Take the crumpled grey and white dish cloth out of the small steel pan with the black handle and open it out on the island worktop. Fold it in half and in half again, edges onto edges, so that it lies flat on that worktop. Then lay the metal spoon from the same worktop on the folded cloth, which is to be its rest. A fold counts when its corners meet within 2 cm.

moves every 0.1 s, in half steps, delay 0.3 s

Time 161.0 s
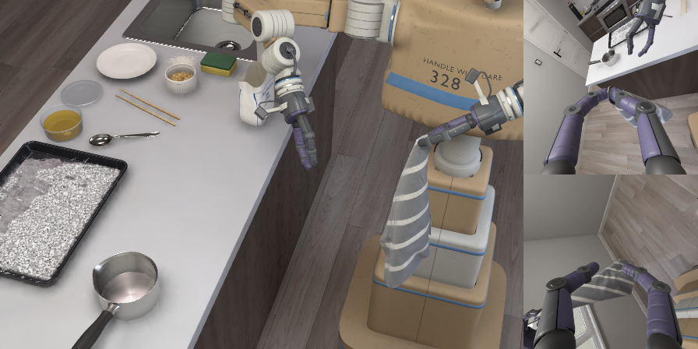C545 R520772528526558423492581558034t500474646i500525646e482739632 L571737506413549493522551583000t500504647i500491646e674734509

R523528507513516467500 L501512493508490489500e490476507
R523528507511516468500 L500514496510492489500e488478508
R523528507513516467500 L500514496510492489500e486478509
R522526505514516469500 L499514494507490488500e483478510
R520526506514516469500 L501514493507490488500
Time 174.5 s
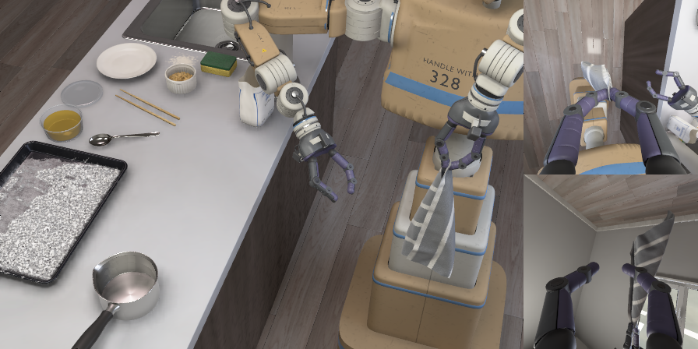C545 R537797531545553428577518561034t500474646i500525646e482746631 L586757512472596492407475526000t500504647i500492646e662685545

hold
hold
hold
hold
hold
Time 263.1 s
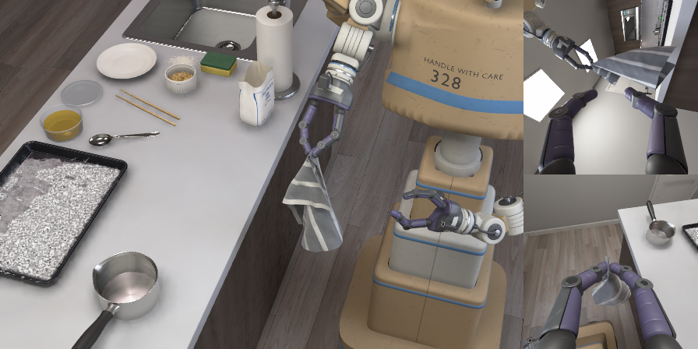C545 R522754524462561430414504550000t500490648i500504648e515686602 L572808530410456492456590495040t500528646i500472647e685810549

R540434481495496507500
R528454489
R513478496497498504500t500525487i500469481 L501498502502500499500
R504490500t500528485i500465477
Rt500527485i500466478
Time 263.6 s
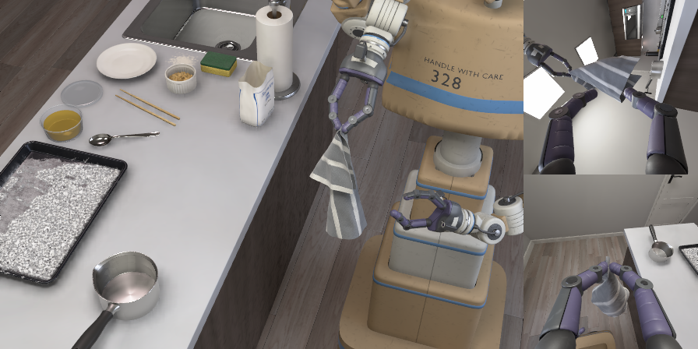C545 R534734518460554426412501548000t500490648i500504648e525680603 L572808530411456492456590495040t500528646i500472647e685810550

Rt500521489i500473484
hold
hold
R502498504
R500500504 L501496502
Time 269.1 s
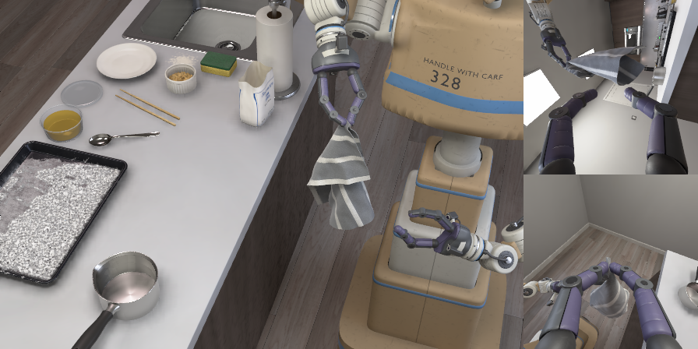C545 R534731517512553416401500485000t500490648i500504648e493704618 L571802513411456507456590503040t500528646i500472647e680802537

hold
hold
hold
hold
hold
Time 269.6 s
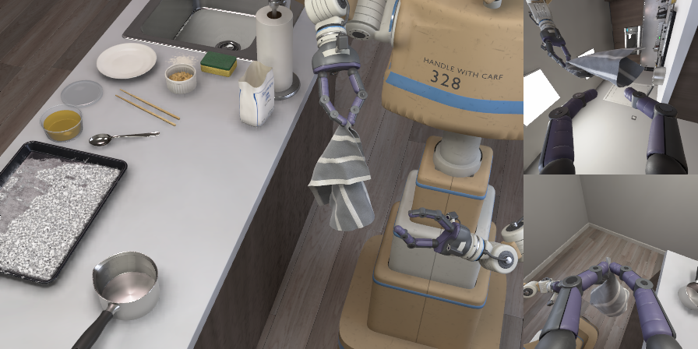C545 R534731517512553416401500485000t500490648i500504648e493704618 L571802513410456507456590503040t500528646i500472647e680802537

hold
hold
hold
hold
hold
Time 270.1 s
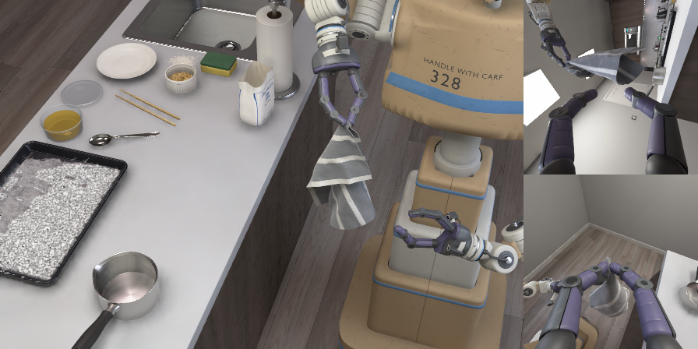C545 R534731517512553416401500485000t500490648i500504648e493704618 L571802512410456507456590503040t500528646i500472647e680802537

L495494504500498500500
L487490511500496500500
L476484518500492500500
L465480524500490500500
L458478524500488500500
L458476523500490500500
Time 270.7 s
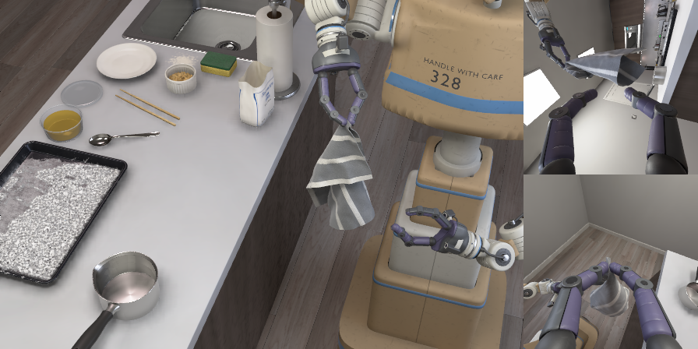C545 R534731517512553416401500485000t500490648i500504648e493704618 L568801514410456505456590502040t500528646i500472647e679803538

L461478516500492500500
L467480509
L471482505
L475482503
L483486502
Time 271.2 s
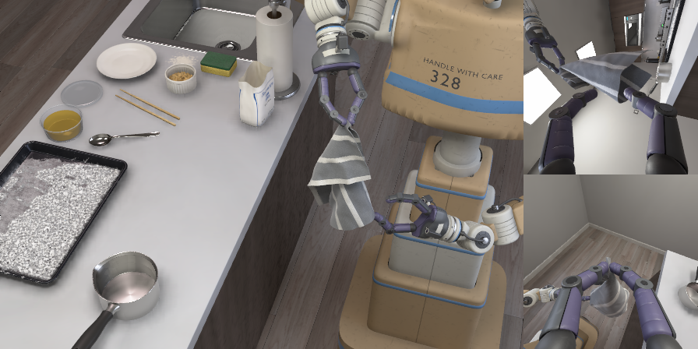C545 R534731517512553416401500486000t500490648i500504648e493704618 L558796518410456498456590499040t500528646i500472647e674803540

L489490501
hold
hold
L503496501
hold
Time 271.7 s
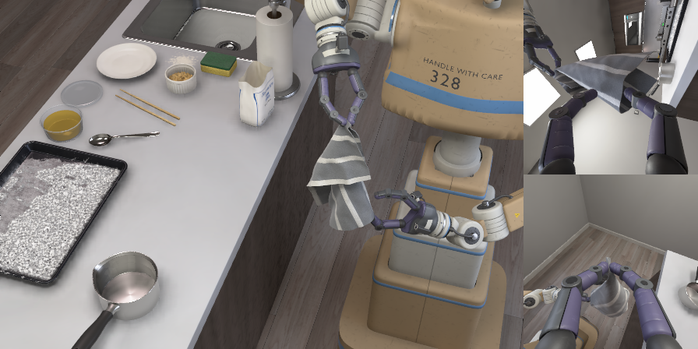C545 R534731517512553416401500486000t500490648i500504648e493704618 L553794518410456498456590499040t500528646i500472647e668802541

hold
hold
hold
hold
Lt500495500i500506500
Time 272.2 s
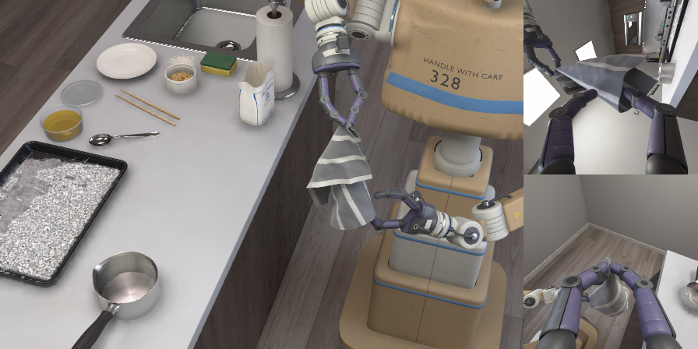C545 R534731517512553416401500485000t500490648i500504648e493704618 L553794518410456498456590499040t500528646i500472647e668802541

hold
Lt500495500
Lt500495500i500506500
Lt500495500i500506500
Lt500495500i500506500
Lt500495500i500506500
Lt500495500i500506500
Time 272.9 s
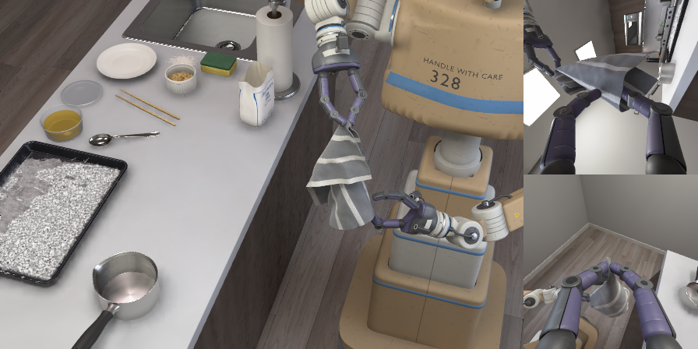C545 R534731517512553416401500486000t500490648i500504648e493704618 L553794518410456498456590499023t500520646i500480647e668802541

Lt500495500i500506500
Lt500495500i500506500
Lt500495500i500506500
Lt500495500i500506500
Lt500495500i500506500
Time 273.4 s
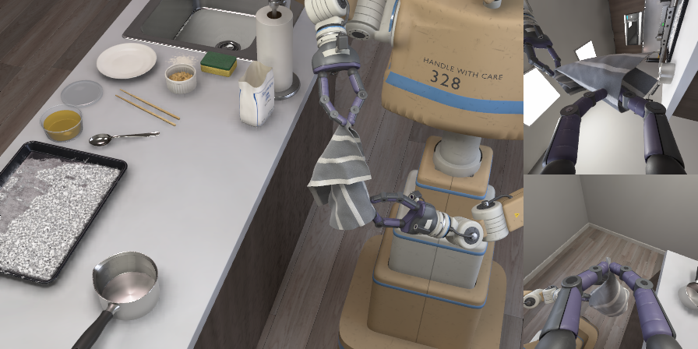C545 R534731517512553416401500486000t500490648i500504648e493704618 L553794518410456498456590499007t500512646i500489647e668802541

Lt500495500i500506499
Lt500494500i500508499
Lt500497499i500504498
Lt500485492i500523488
Lt500473484i500539474
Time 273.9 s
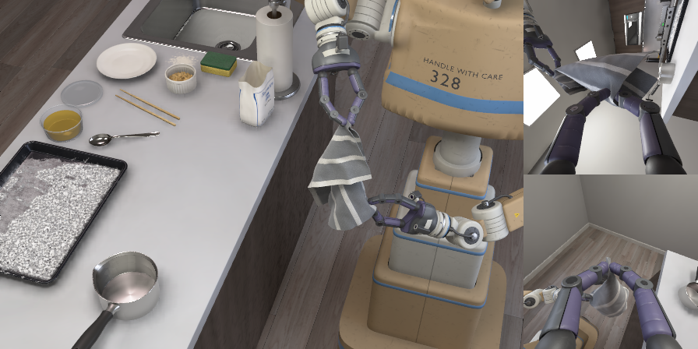C545 R534731517512553416401500485000t500490648i500504648e493704618 L553794518410456498456590499000t500508648i500492649e668802541

Lt500465476i500548460
Li500548461
hold
hold
hold
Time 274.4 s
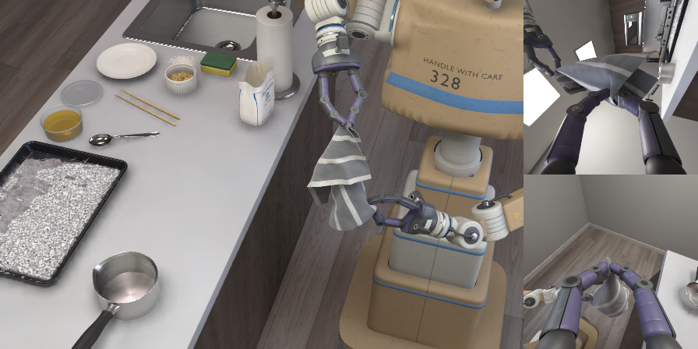C545 R534731517512553416401500486000t500490648i500504648e493704618 L553794518410456498456590499000t500508647i500493648e668802541

hold
hold
R496498502500502500500 L500496504499500498500
R486500502500506500500 L497496508
R468506507502510499500 L493496512500500496500
R453510509502516499500 L488494517501500493500e496492491
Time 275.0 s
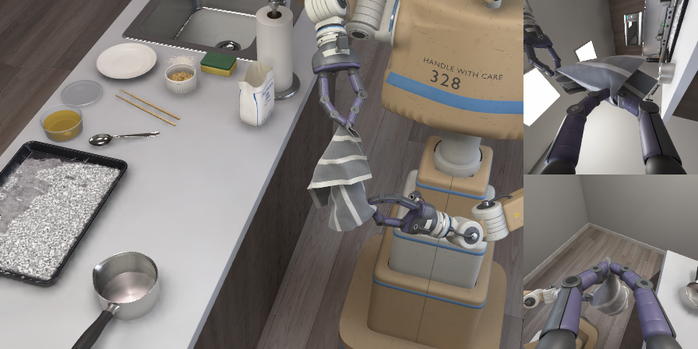C545 R534731517512553416401500486000t500490648i500504648e493704618 L553794518410456498456590499000t500507647i500493648e668802541

R437514508503524501500 L481492520499502489500
R426520507504528500500 L476492525500502487500
R420526505504530500500 L475492527500502487500
R418530504504532500500 L476492529500502487500
R422534504505534502500t500523488i500471483 L474490530500504487500
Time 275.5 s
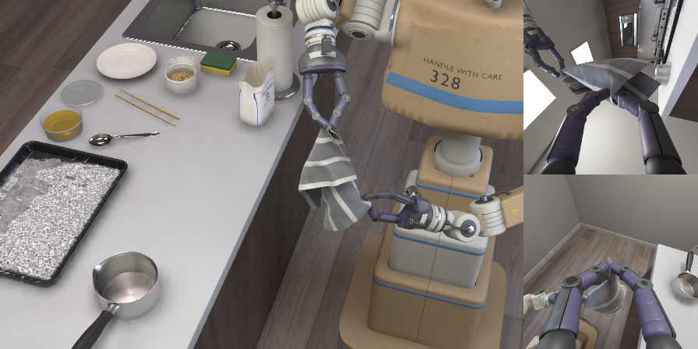C545 R523734518503554416400501497000t500490648i500504648e492706620 L549793521408461498461592499000t500507647i500493648e667801539

R429536505506534499500t500526486i500467479 L476490529500504487500
R435536507508534498500t500523488i500471483e503496488 L477492531500504487500
R439536512507534497500t500522489i500472484 L480492532498504487500
R444536518507534497500t500525487i500469481 L483492530498504487500
R447540523509534496500t500524488i500470482 L484490532498504487500
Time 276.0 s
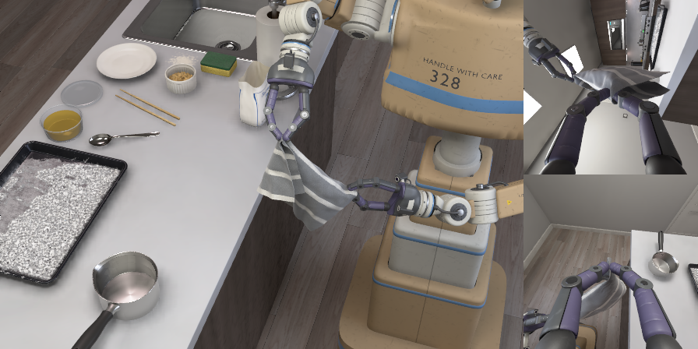C545 R500744519479559422404501527000t500490648i500504648e490709619 L541792529404474501474596500000t500507647i500493648e665798537

R449540527511536495500t500521489i500473484 L484492532499504489500
R451540528510536493500 L484490532499504489500
R455544531510536493500 L484490532499506489500
R457544531512534492500e507496477 L485490534499506489500
R461544530512534492500e511486477 L487492533499504489500
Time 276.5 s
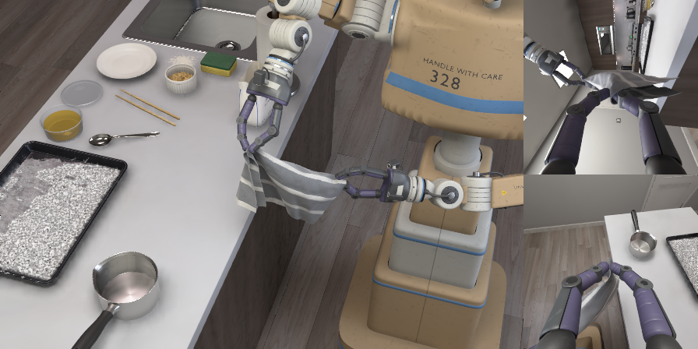C545 R485754524460566436416502555000t500490648i500504648e491709616 L536791537401484504484599500000t500507647i500493648e662796536

R462546532510534493500e512488474 L487490533499504489500
R467546533510534493500t500523488i500471482 L486492531499506489500
R467548538510534493500t500522489i500472484 L485492534499506489500
R471548545510534493500i500473485 L486492536499506489500
R474546552509532491500 L490494536497506490500
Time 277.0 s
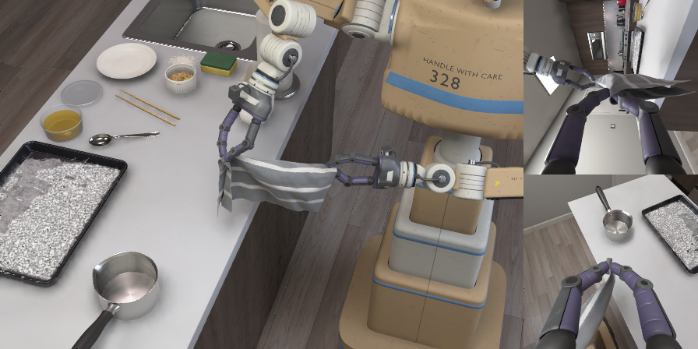C545 R474766531450574455434502575000t500490648i500505648e492708612 L532790544401492508492600500000t500507647i500493648e659794535

R480546561508530489500 L491494537498508492500
R484546568506530490500e491514509 L494494538499508494500
R486544573506530490500e492510515 L495494540499508494500
R491540573506528490500e492508520 L498496541499510494500
R495534564505524491500e493510517 L498496532499508494500
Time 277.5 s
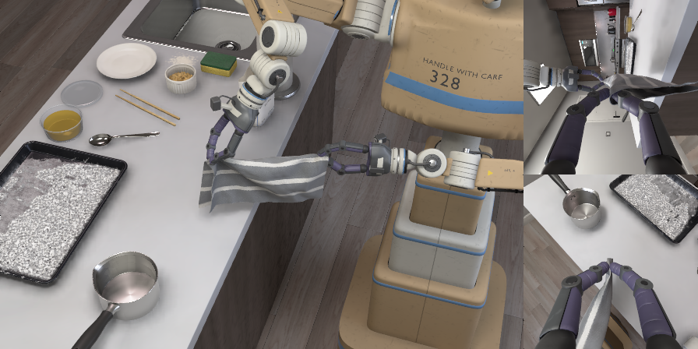C545 R465781545446581478461499592000t500490648i500505648e490712610 L528789554401502514502600500000t500507647i500493648e653790536

R497526550504518494500e494508514 L499496525500506496500
R499518536504514494500e495506509 L501496520499504498500
R500510524503508496500e498502505 L502498513499504498500
R503502512502504499500 L503498505
L504496503
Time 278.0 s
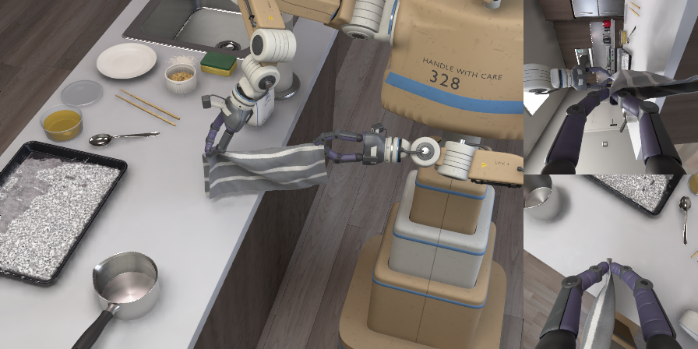C545 R463791561449586492481497598000t500490648i500505648e489713614 L526789562402507521506600499000t500507647i500493648e650789536

R504496503
hold
hold
hold
hold
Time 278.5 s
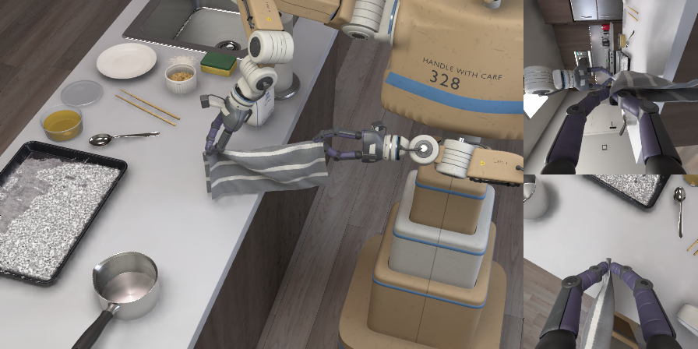C545 R463792564450586495483496599000t500490648i500505648e489713615 L526789563403507522507600499000t500507647i500493648e650788536

L503496501
hold
hold
hold
hold
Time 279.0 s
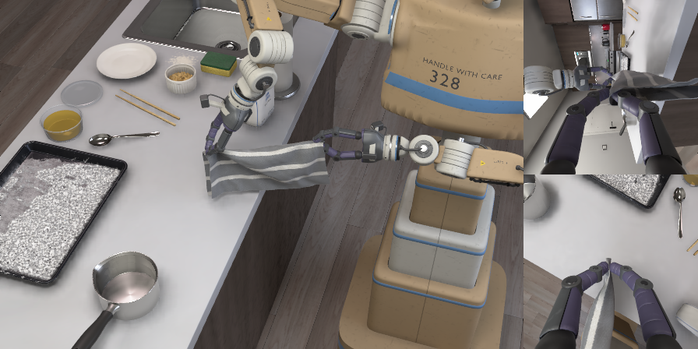C545 R463792564450586495483496599000t500490648i500505648e489713615 L526789563403507522507600499000t500507647i500493648e650788536

hold
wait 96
Le496486491
Le494478483
Le494474483
R503502501 L503500501
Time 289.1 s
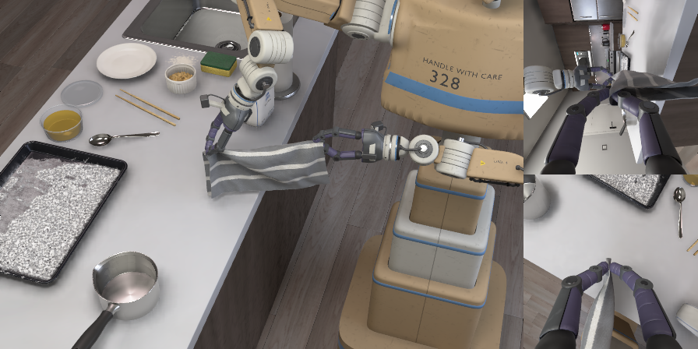C545 R463792564450586495483496599000t500490648i500505648e489713615 L526789563403507522507600499000t500507647i500493648e650787535

R500510500500500504500 L501502502
R497520493503502505500 L500508500506498499500
R496528482503502507500 L499510494512498497500
R495536467506500508500 L497516484517496494500
R496542455509498509500 L494520478521496492500
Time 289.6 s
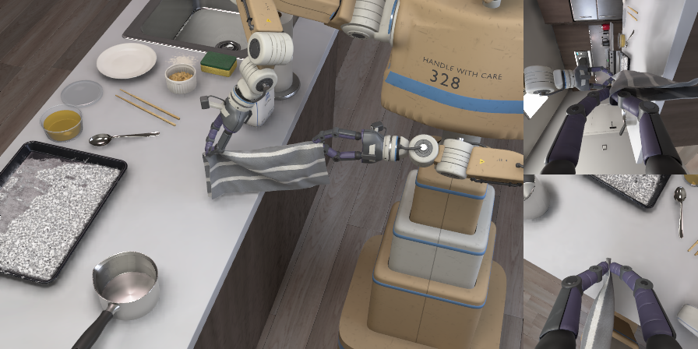C545 R462794563448586495484496599000t500490648i500505648e489714612 L526790563403507522507600499000t500507647i500493648e649785534

R496544442509498509500t500523488i500471482 L493520472525496492500e491494500
R499544434509498509500t500526486i500467478 L493520466529494491500e488486494
R502544430510498506500t500529483i500463474e535544406 L493520463530494488500e490482494
R507546432510498506500t500532481i500459470e536554414 L497522466532494487500e491486495
R512550437510496506500t500534478i500456465 L501526466532494487500e495492498
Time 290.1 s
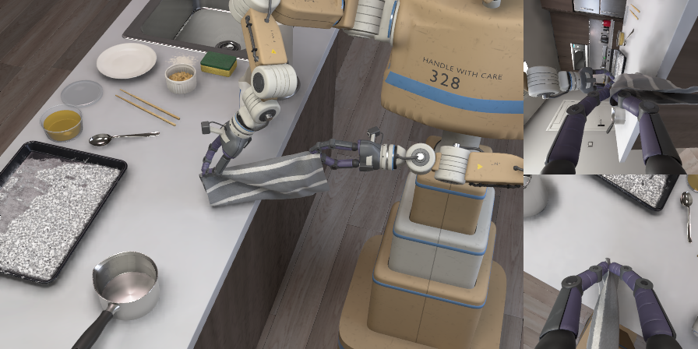C545 R460803554443582501484488598000t500490648i500505648e492717597 L524794559402509520512598515000t500507647i500493648e649786535

R514550438510496506500t500537475i500453460 L505528464530494488500e496498502
R518550440507496505500e554574428 L508528465527494487500e497500504
R522550443507496505500i500453461e557584437 L509532467527494487500e497500504
R520546453507498505500e557582448 L509528473525496488500i500546463e496500502
R516534464505498506500t500535477i500455463e557570457 L508522480520496490500t500467478
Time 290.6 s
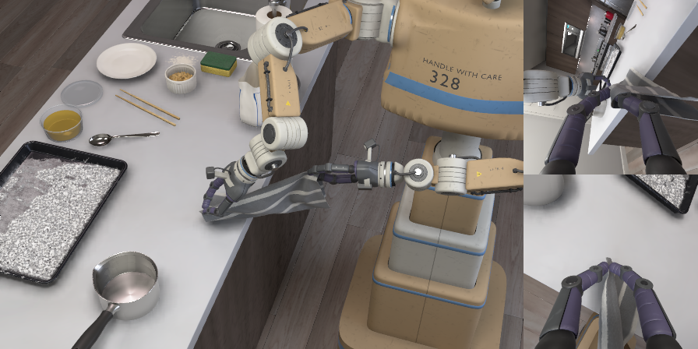C545 R461816537439579507483478596000t500490648i500505648e504729574 L523802549403514518521589542000t500508647i500494647e648784534

R513524476504498505500t500532480i500458468e547556473 L508514485514498493500
R510514484t500527485i500465477e534542484 L505508491509498496500
Rt500521490i500473485
Rt500522489i500471483 L503498501
Rt500526486i500467479
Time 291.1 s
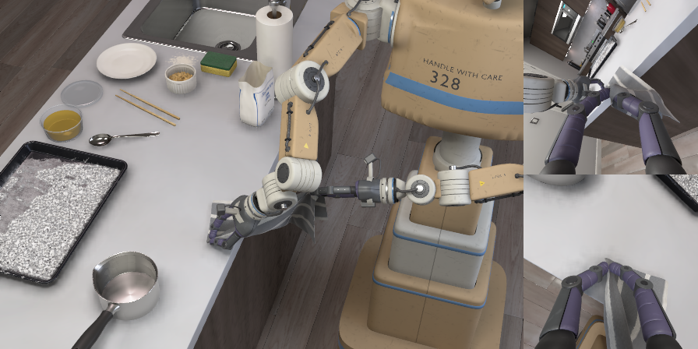C545 R465828525436576511483471594000t500490648i500504648e517747562 L524809542404520518527576559000t500506646i500494648e648784534

Rt500529484i500463475
Rt500531481i500459470
Rt500534479i500456466
Rt500536476i500453461
R504502503
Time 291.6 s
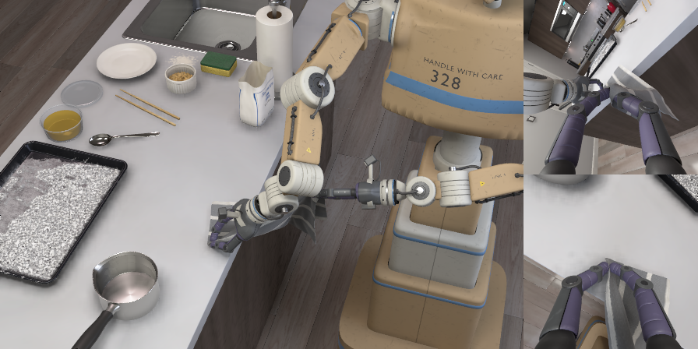C545 R465828524435575511483471594000t500490648i500505648e519749561 L524809541404520518527575560000t500506646i500494648e648784534

hold
hold
hold
hold
hold
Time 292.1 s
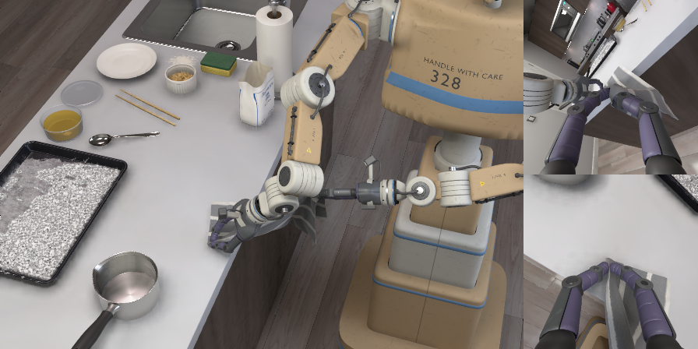C545 R465828524435575511483471594000t500491648i500505648e519749561 L524809541404520518527575560000t500506646i500494648e648784534

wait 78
Lt500468478i500546463
Lt500478486i500534476
Lt500499496i500508493
Lt500514500i500486499
Lt500517501i500483499
Lt500516501i500482500
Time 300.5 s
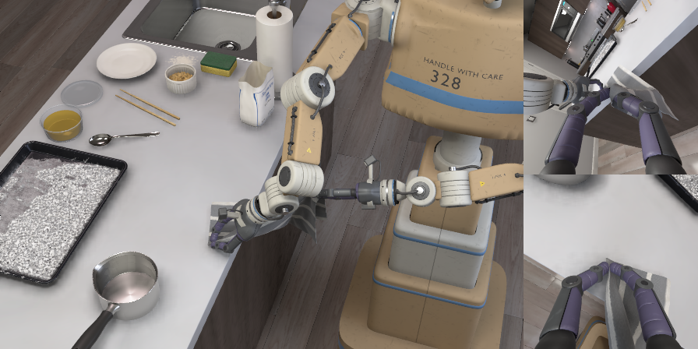C545 R465828524435575511483471594000t500491648i500505648e519749561 L524809541404520518527575560000t500507645i500494647e648784534

Lt500506500i500491500
Li500498501
Lt500498500
hold
L505496502
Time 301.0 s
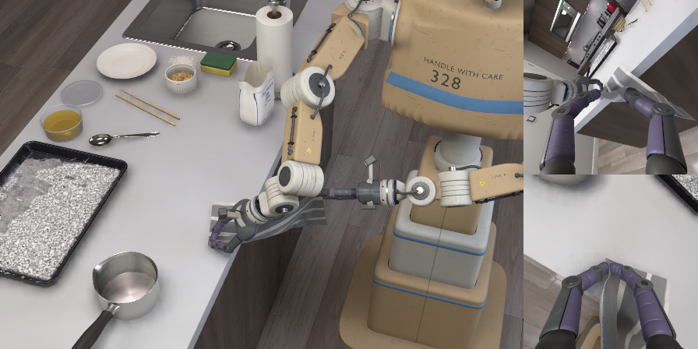C545 R465828524435575511483471594000t500491648i500505648e519749561 L524809541404520518527575560030t500524646i500477646e648784534

L512496501
L520494499
L533490495e530500475
L548486493
L567484492
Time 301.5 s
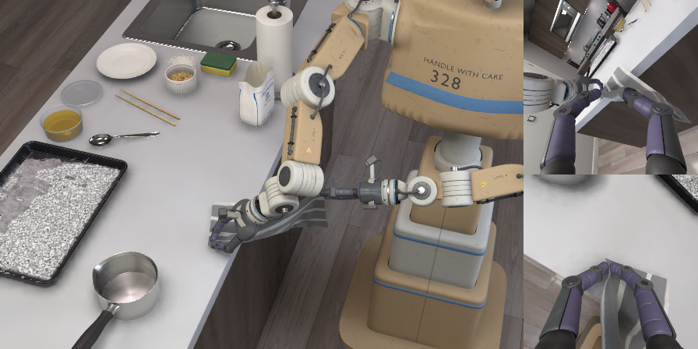C545 R465828524435575511483471594000t500491648i500505648e519749561 L526809541404520518527575560028t500523646i500478647e648784534

L580480495
L587480496
L585480497
L576482497
L565484498e562492481
